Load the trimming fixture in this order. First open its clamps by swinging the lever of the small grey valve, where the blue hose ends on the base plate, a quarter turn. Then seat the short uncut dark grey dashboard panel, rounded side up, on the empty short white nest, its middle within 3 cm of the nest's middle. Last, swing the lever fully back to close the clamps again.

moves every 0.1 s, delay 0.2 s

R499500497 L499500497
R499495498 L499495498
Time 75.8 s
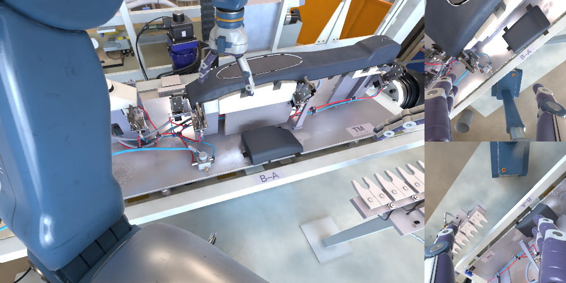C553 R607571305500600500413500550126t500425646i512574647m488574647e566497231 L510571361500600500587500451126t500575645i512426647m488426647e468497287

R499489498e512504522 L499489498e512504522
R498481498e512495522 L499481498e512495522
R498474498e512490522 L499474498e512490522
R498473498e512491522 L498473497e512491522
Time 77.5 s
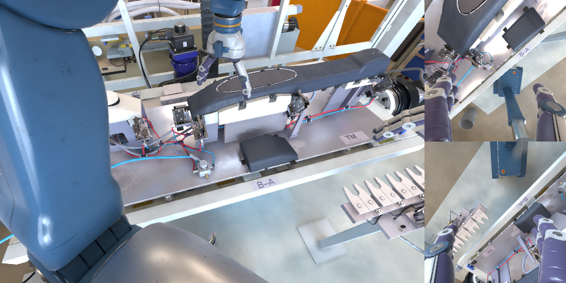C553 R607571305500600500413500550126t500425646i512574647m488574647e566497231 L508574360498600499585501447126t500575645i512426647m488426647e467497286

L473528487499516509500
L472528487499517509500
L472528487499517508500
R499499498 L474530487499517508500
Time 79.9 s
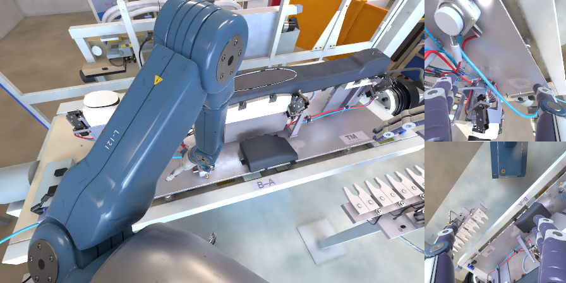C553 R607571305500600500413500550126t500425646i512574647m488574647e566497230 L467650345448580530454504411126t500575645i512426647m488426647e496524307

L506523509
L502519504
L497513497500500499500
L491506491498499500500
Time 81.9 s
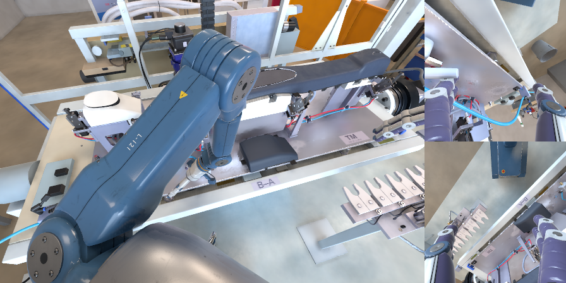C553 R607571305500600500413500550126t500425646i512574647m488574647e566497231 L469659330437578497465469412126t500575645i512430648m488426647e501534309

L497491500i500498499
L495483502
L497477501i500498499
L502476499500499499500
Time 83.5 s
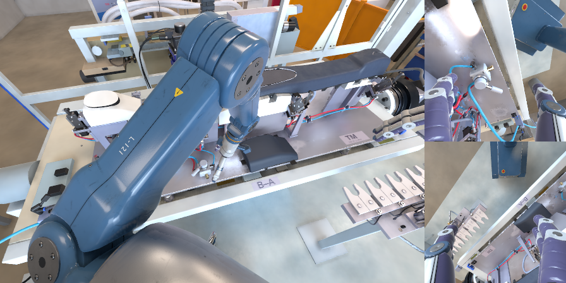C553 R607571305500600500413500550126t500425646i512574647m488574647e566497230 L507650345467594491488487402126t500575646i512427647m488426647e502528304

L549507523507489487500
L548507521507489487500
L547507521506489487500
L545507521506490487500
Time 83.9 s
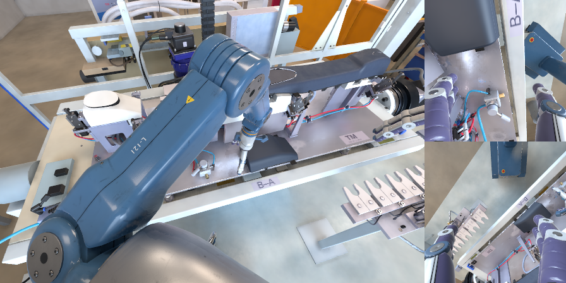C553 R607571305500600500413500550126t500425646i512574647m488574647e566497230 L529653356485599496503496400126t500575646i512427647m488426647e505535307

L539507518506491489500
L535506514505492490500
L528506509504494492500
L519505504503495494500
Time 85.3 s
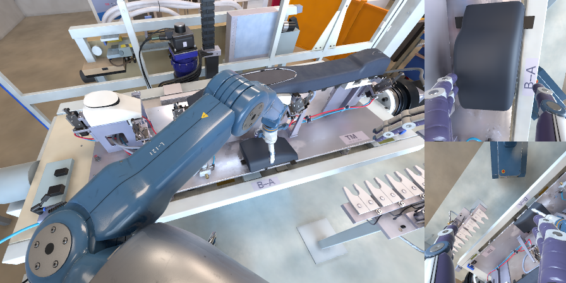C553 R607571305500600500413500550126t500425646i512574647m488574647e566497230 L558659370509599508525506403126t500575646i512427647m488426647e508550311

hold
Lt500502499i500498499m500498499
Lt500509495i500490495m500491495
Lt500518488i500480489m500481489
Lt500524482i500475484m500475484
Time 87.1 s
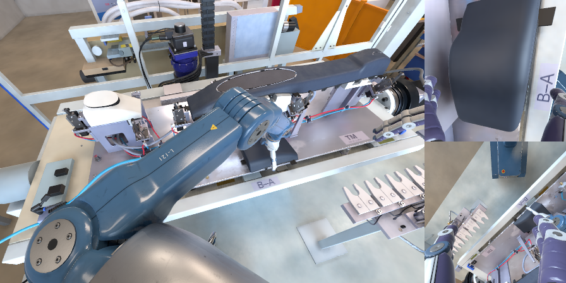C553 R607571305500600500413500550126t500425646i512574647m488574647e566497230 L562669372503597526524524406126t500595631i512403632m488404633e513560309

L498509497505500501500
L496504495502501501500
hold
hold
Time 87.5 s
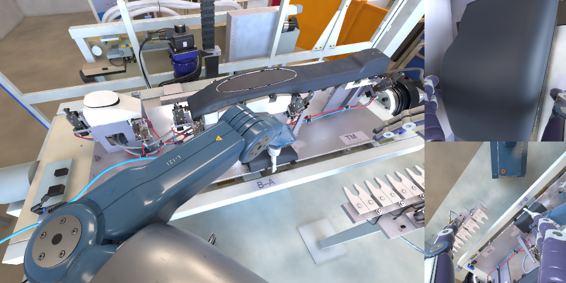C553 R607571305500600500413500550126t500425646i512574647m488574647e566497230 L565675375501593537524536410126t500596631i512405633m488406633e515568308

Lt500489509i500512509m500512509
L491504491
Lt500488509i500511507
Lt500487508i500506503m500503501
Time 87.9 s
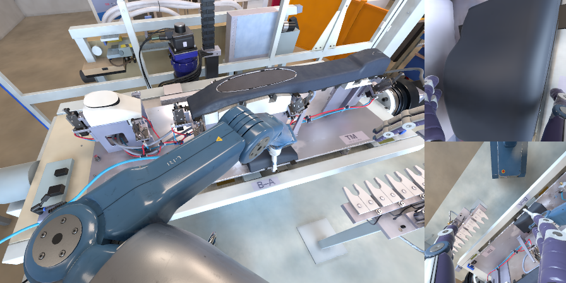C553 R607571305500600500413500550126t500425646i512574647m488574647e566497230 L566675376502592538523537410126t500594632i512406634m488407634e515568308

Lt500493503i500509504m500509504
Lt500484506i500516507m500517507
Lt500474508i500526509m500526510
Lt500474509i500526510m500526510
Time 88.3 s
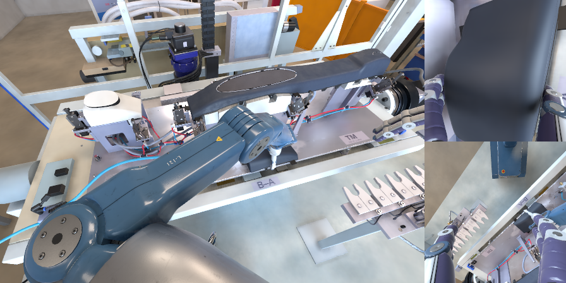C553 R607571305500600500413500550126t500425646i512574647m488574647e566497231 L566675376502592538523537410126t500585640i512414640m488413639e515568308

Lt500474509i500525509
hold
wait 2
L489500490
L487494490498501501500
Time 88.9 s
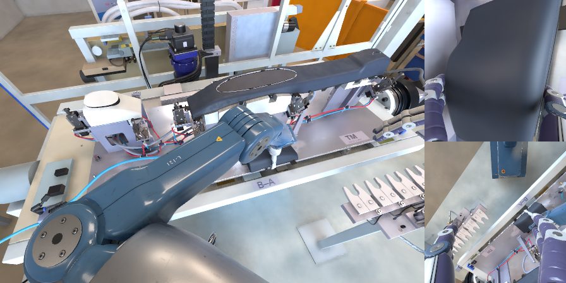C553 R607571305500600500413500550126t500425646i512574647m488574647e566497231 L566674376502592539523537410126t500584640i512416640m488415640e515568308

L485488491499502500500
L480484492499503500500
L472484491498504500500
L466487492497505499500
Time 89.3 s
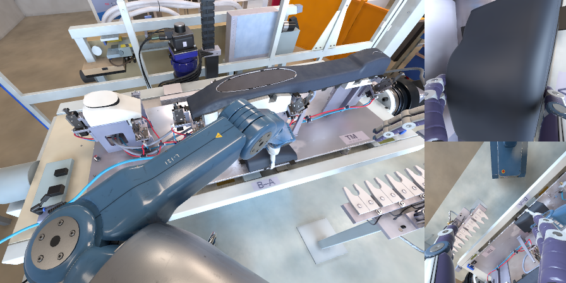C553 R607571305500600499413500550126t500425646i512574647m488574647e565497230 L563672375503593538522536409126t500585639i512416641m488416640e514562307

L464491494498505499500
L462497495498505500500
L465502495498505500500
L470505495498504500500
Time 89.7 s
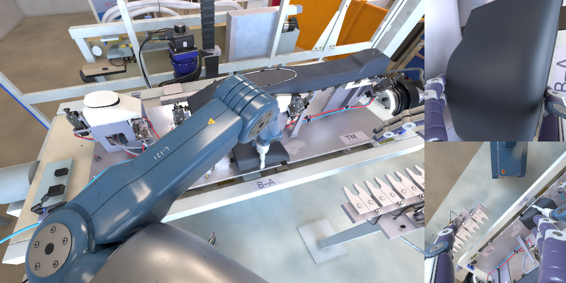C553 R607571305500600500413500550126t500425646i512574647m488574647e566497231 L552668373505594535517534407126t500585639i512416641m488416640e511550308

L478507494498503500500
L484509494
L490509495
L494507496
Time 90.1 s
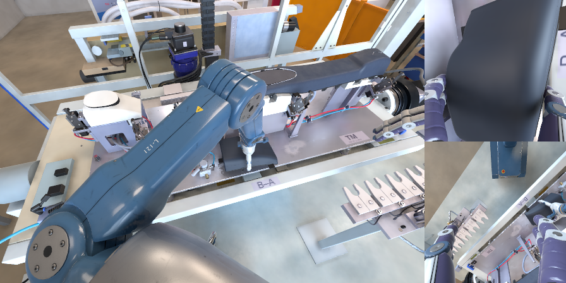C553 R607571305500600499413500550126t500425646i512574647m488574647e566497230 L538670372508595531510530405126t500585639i512417641m488416640e506546312

L497503497500500500500
hold
hold
hold
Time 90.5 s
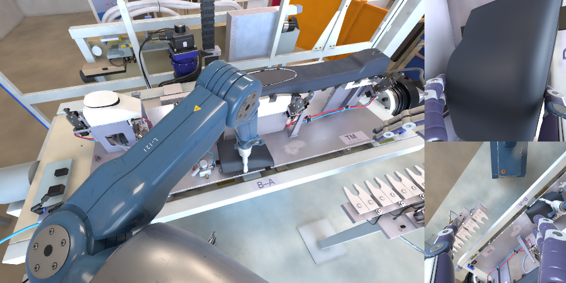C553 R607571305500600500413500550126t500425646i512574647m488574647e566497231 L536673371508595531510530405126t500584639i512416641m488415640e505547313

Lt500487506i500511505m500511505
L498501498t500499500i500500501m500500501
Lt500502498i500498498m500498498
L498500497500500501500t500504497i500497497m500497497
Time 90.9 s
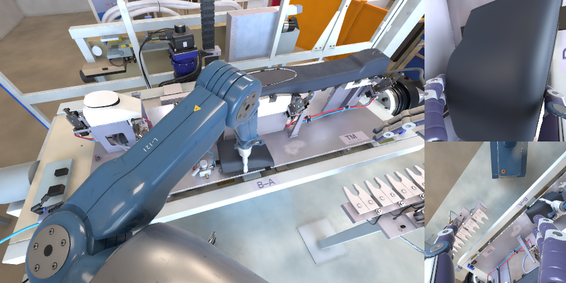C553 R607571305500600500413500550126t500425646i512574647m488574647e566497231 L536673371508595531510530405126t500585639i512416641m488415640e505547313

L499498497500499505500t500511492i500490493m500491493
L501497496499497509500t500513490i500487491m500488491
L502496496499495513500t500509494i500491494m500492495
L502496496499495516500t500503497
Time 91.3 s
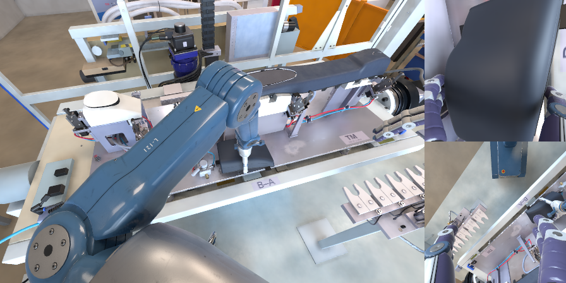C553 R607571305500600499413500550126t500425646i512574647m488574647e566497230 L535673371505595531509530405126t500589636i512412638m488411637e506547312

L502496496498495518500
L502497496498494518500t500499500
L502498496499494517500
L498501494498495517500i500501500
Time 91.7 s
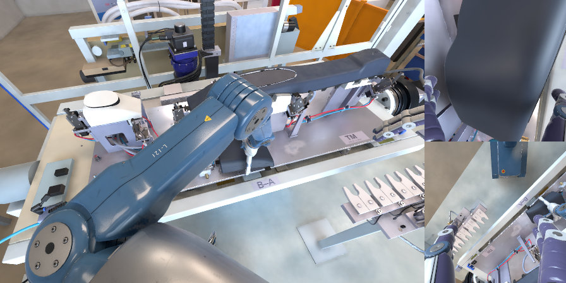C553 R607571305500600500413500550126t500425646i512574647m488574647e566497231 L536672370482594528509530405126t500597630i512403632m488403632e510553310

L495502491498496515500i500501500
L492503489498497513500i500499500
L490503488498498509500i500498499
hold
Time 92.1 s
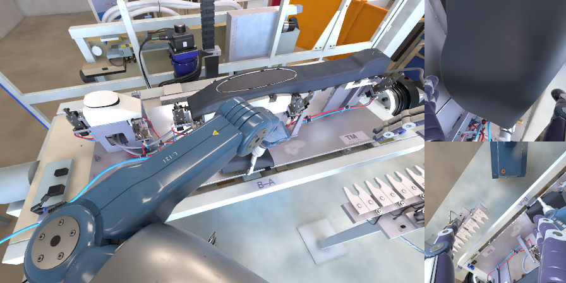C553 R607571305500600500413500550126t500425646i512574647m488574647e566497230 L536672370461589524510530405126t500597630i512405633m488403632e513566309

hold
hold
hold
hold
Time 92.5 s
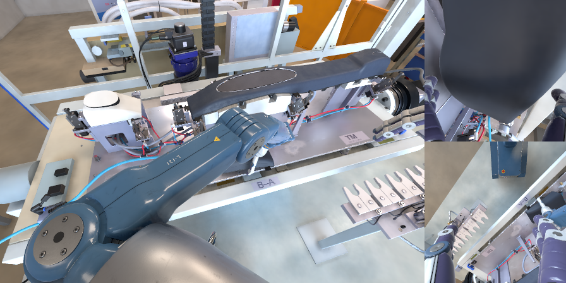C553 R607571305500600500413500550126t500425646i512574647m488574647e566497230 L537671370454586522510530405126t500597630i512403632m488403632e513571309

hold
L488503488
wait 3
L487507489
L485510489
L485510490
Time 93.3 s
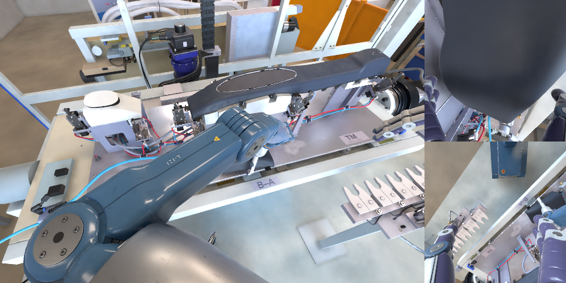C553 R607571305500600500413500550126t500425646i512574647m488574647e566497230 L536671370454586522510530405126t500597630i512403632m488403632e513571309

L487507490
L488505489
hold
hold
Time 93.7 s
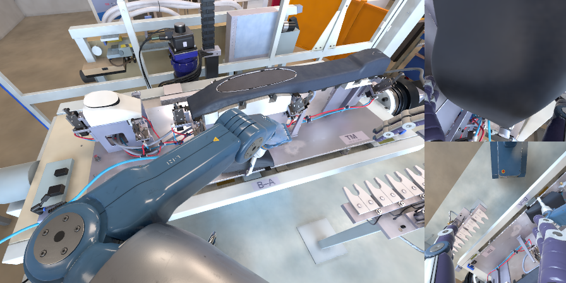C553 R607571305500600500413500550126t500425646i512574647m488574647e566497230 L535674370453586522510530405126t500597630i512403632m488403632e513572310

Lt500496504i500506504m500507504
L488504488t500490509i500512508m500513508
Lt500489509i500512508m500512508
Lt500487509i500502501m500512508
Lt500486508i500495496m500499499
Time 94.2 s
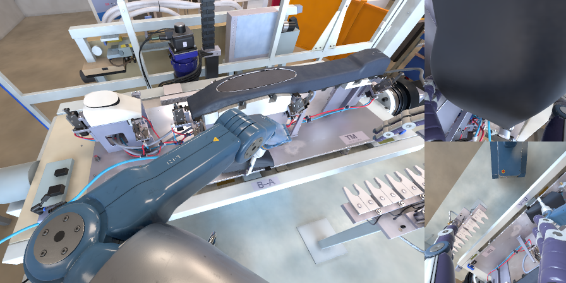C553 R607571305500600500413500550126t500425646i512574647m488574647e566497230 L535674370454586522510530405126t500594633i512407635m488408635e513572310

Lt500494503i500508504m500504502
Lt500486506i500520510m500513506
Lt500478507i500527512m500526510
Lt500477508i500524511m500526510
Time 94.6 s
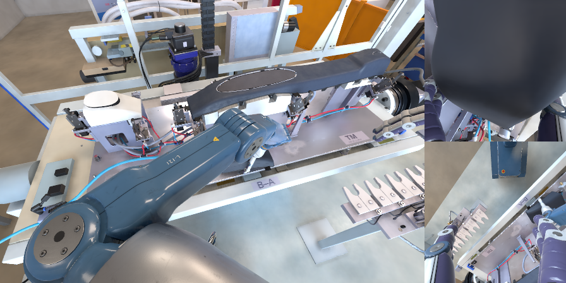C553 R607571305500600500413500550126t500425646i512574647m488574647e566497231 L535674371454586523510530405126t500583641i512409636m488411637e513572310

Lt500476508m500525509
hold
Li500521509
Lm500525509
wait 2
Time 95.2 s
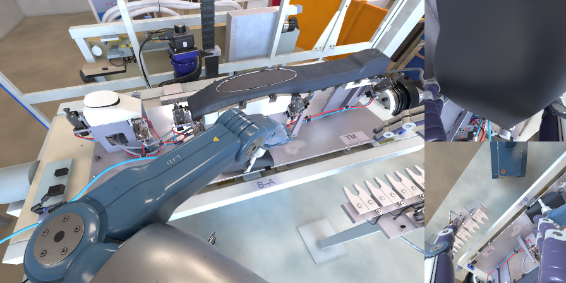C553 R607571305500600500413500550126t500425646i512574647m488574647e566497231 L535674371454586524510532406126t500582640i512412638m488414639e513572310

L487500487
L488495487
L489488487496500502500
L491483485495499501500i500520508m500526509
L492476482491498501500
L493473479488497501500
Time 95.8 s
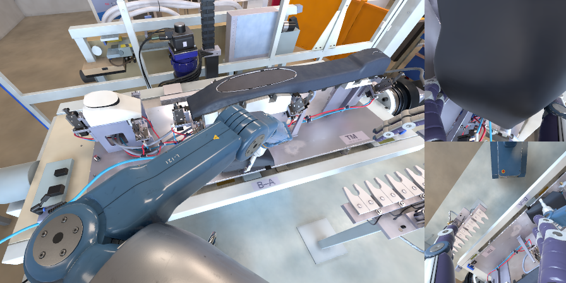C553 R607571305500600499413500550126t500425646i512574647m488574647e566497230 L535671370454586522510530405126t500582640i512413638m488415639e513569309

L493471479487496501500i500518508
L492471478488496501500
L490472479489497502500
L489476480490498502500
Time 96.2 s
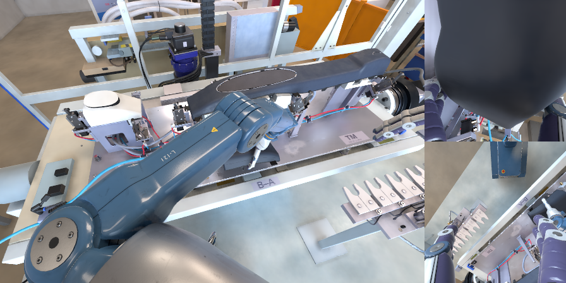C553 R607571305500600500413500550126t500425646i512574647m488574647e566497230 L537659367455589510515519403126t500583640i512413638m488415639e512560309

L489480481491498502500
L490486483492498502500
L490494486
Li500517508m500527510
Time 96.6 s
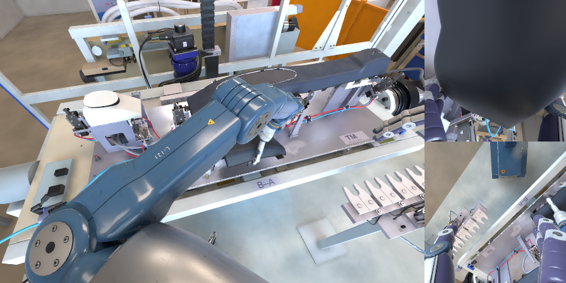C553 R607571305500600499413500550126t500425646i512574647m488574647e566497230 L537647363456590499518508402126t500583640i512413638m488415639e511552309

hold
L489504488
hold
L489505488t500477506i500524508m500515505
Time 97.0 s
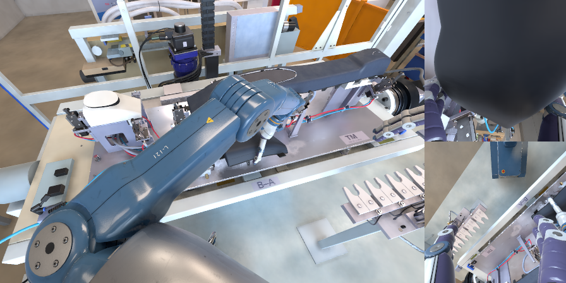C553 R607571305500600499413500550126t500425646i512574647m488574647e566497230 L537644362456590496519505402126t500582640i512413639m488416640e511552309

L490505489t500514497i500498501m500487498
Lm500484497
hold
Lt500509497
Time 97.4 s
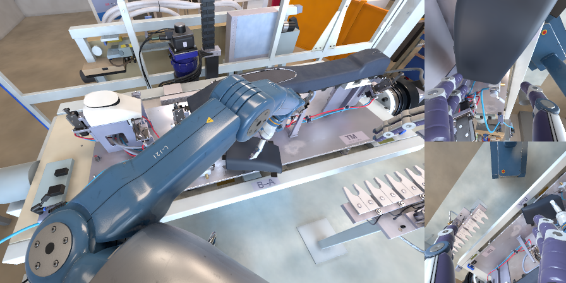C553 R607571305500600500413500550126t500425646i512574647m488574647e566497231 L537644362456590496520505402099t500555650i512436649m488441650e511552309

Li500498499
hold
hold
hold
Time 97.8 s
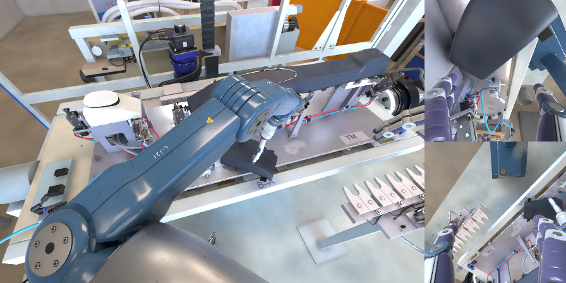C553 R607571305500600500413500550126t500425646i512574647m488574647e566497230 L537644362456590496520505402126t500576645i512426646m488426647e511552309

L492507489497504500500
L495509490496507497500t500505497i500494497m500494496
L497510491496511493500t500517488i500483488m500482488
L499510493496513491500t500525481i500473483m500473483
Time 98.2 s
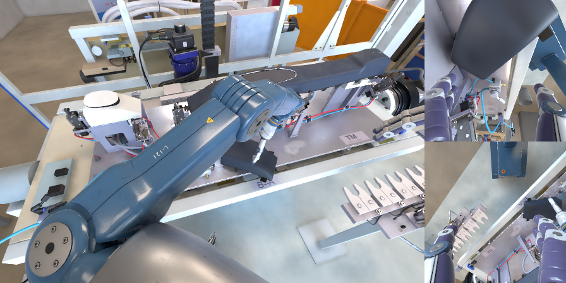C553 R607571305500600500413500550126t500425646i512574647m488574647e566497230 L537645362457590496518505402126t500576645i512425646m488426647e511551309

L501509496497515490500m500477485
L503507499498515489500
L503506502500516489500
L503506502501516489500
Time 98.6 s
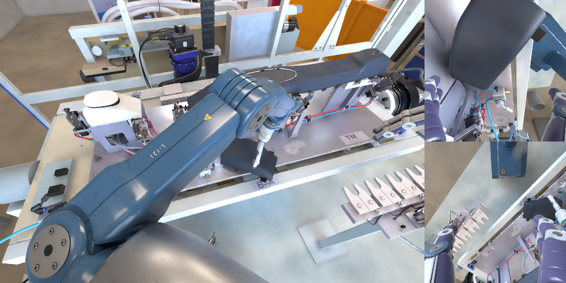C553 R607571305500600500413500550126t500425646i512574647m488574647e566497231 L539649362467595499500499400126t500598630i512402632m488402633e510547308

L503504502502516490500
L503504502502516490500
L502503501502514491500
L502502500502512492500
